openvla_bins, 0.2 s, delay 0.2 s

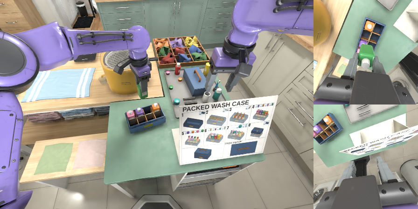R 198 -58 454, 0 62 79, 100 0 0, 56. L -67 -82 630, 0 62 78, 49 68 -54, 38. Base. Head 0 52. Camera 704, 0 -62 -79

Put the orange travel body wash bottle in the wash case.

128 128 128 128 128 128 153 130 140 146 128 129 131 77 128 128 128 128 128
